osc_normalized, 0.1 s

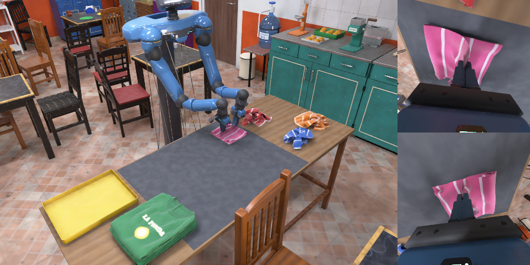R 560 -32 875, -12 17 -98, -99 -1 12, 2. L 558 79 873, -12 -17 -98, 99 1 -12, 6. Base. Camera 1770 -1191 1981, -65 51 -56, 64 77 -3

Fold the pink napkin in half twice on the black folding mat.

[0.000, 0.000, 0.000, 0.000, 0.000, 0.000, 1.00, 0.000, 0.000, 0.000, 0.000, 0.000, 0.000, 1.00, 0.000, 0.000, 0.000]
